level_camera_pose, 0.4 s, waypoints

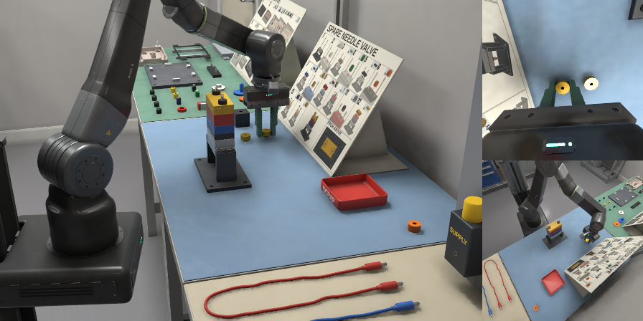R 58 577 1465, 0 100 0, -97 0 -24, 26. Base. Camera 598, -1 41 91, 100 1 0
R515644616500600500403500476026 B500500500

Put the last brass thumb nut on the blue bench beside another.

R514646616500600500403500475020
